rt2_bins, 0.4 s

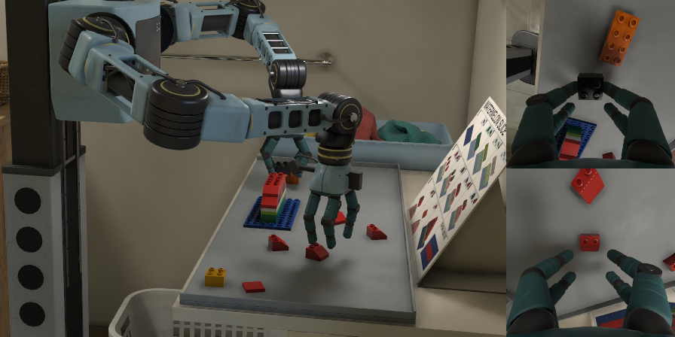R 511 -235 58, 0 0 -100, 42 91 0, 45, tips 19 -31 131, 19 31 131, -19 31 131, -19 -31 131. L 386 195 58, 0 0 -100, 95 31 0, 25, tips 19 20 130, 19 -21 131, -19 -32 132, -19 29 132. Base. Camera 552 -1675 559, -12 96 -26, 99 13 3

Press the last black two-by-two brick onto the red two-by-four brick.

0 128 128 128 128 128 128 151 128 128 128 128 128 128 128 128 128 128 128 128 128 115 143 128 128 123 232 128 128 128 128 128 128 128 128 128 128 128 128 128 128 128
